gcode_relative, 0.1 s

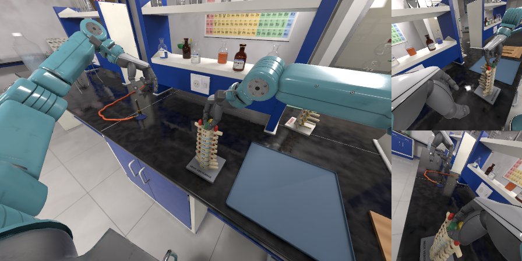R 475 137 259, -15 23 -96, 77 64 3, 5, tips 14 32 123, 20 61 125, 7 45 63. L 501 397 327, -27 -38 -88, -82 57 0, 29, tips 15 -16 125, 15 -77 126, 7 -43 74. Base. Head 23 40. Camera 127 33 529, 71 30 -64, 40 -92 0

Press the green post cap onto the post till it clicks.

T1 G91 G1 X0.0 Y0.0 Z0.0 A0.0 B0.0 C0.0 S0.0
T2 G91 G1 X0.0 Y0.0 Z0.0 A0.0 B0.0 C0.0 S28.9
